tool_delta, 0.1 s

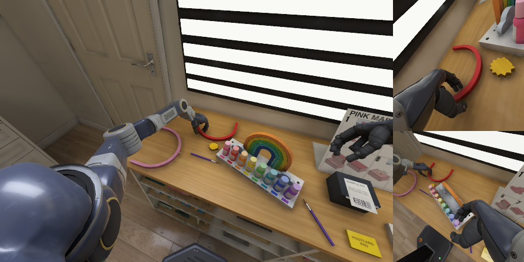R 408 344 245, -62 71 -34, 11 51 85, 33, tips 15 23 124, 23 71 125, 6 71 125, -10 40 66, -21 39 60. L 23 630 611, 1 100 0, -87 1 -49, 34, tips 15 -20 124, 24 -70 126, 6 -69 125, -10 -41 63, -22 -40 56. Base. Camera 652, 0 72 70, 100 0 0

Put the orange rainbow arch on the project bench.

R500500500t500500500m500500500r500500500l500500500 L501500469500500499501t500499500i500499500m500499500r500500502l500500501 B500500500
